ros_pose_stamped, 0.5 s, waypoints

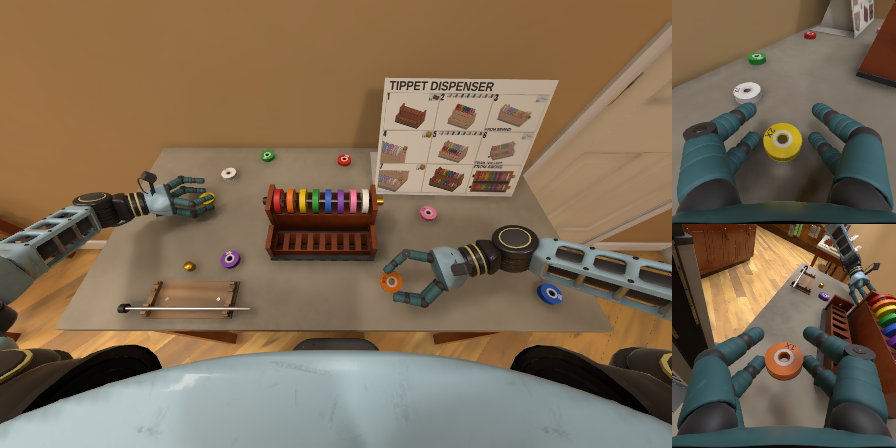R 264 -122 86, -16 91 -37, 90 29 33, 40, tips 19 -28 131, 19 28 131, -19 28 131, -19 -29 132. L 539 385 33, 53 -76 -38, -82 -57 0, 57, tips 19 37 131, 19 -36 131, -19 -36 131, -19 37 131. Base. Head 0 58. Camera 121 1 542, 53 0 -85, 0 -100 0
right_pose: {position: {x: 0.2644, y: -0.1219, z: 0.0863}, orientation: {x: -0.410, y: -0.720, z: -0.432, w: 0.357}}
right_gripper: {position: 0.0397}
right_thumb: {thumb_x: 0.0185, thumb_y: -0.0281, thumb_z: 0.1312}
right_index: {index_x: 0.0186, index_y: 0.0278, index_z: 0.1311}
right_middle: {middle_x: -0.0186, middle_y: 0.0284, middle_z: 0.1313}
right_ring: {ring_x: -0.0186, ring_y: -0.0289, ring_z: 0.1316}
left_pose: {position: {x: 0.5394, y: 0.3853, z: 0.0328}, orientation: {x: 0.735, y: -0.384, z: 0.496, w: 0.256}}
left_gripper: {position: 0.0569}
left_thumb: {thumb_x: 0.0186, thumb_y: 0.0366, thumb_z: 0.1309}
left_index: {index_x: 0.0186, index_y: -0.0364, index_z: 0.1308}
left_middle: {middle_x: -0.0186, middle_y: -0.0364, middle_z: 0.1308}
left_ring: {ring_x: -0.0186, ring_y: 0.0370, ring_z: 0.1310}
base: {forward: 0.0000, left: 0.0000, turn_left: 0.000}
head: {pan: 0.001, tilt: 1.014}

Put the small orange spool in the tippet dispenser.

right_pose: {position: {x: 0.2823, y: -0.0876, z: 0.1023}, orientation: {x: -0.257, y: -0.792, z: -0.490, w: 0.259}}
right_gripper: {position: 0.0401}
right_thumb: {thumb_x: 0.0185, thumb_y: -0.0282, thumb_z: 0.1306}
right_index: {index_x: 0.0186, index_y: 0.0289, index_z: 0.1305}
right_middle: {middle_x: -0.0186, middle_y: 0.0240, middle_z: 0.1311}
right_ring: {ring_x: -0.0186, ring_y: -0.0228, ring_z: 0.1296}
left_pose: {position: {x: 0.5393, y: 0.3857, z: 0.0327}, orientation: {x: 0.735, y: -0.384, z: 0.496, w: 0.257}}
left_gripper: {position: 0.0565}
left_thumb: {thumb_x: 0.0186, thumb_y: 0.0367, thumb_z: 0.1309}
left_index: {index_x: 0.0186, index_y: -0.0368, index_z: 0.1308}
left_middle: {middle_x: -0.0186, middle_y: -0.0368, middle_z: 0.1308}
left_ring: {ring_x: -0.0186, ring_y: 0.0376, ring_z: 0.1310}
base: {forward: 0.0002, left: 0.0003, turn_left: 0.000}
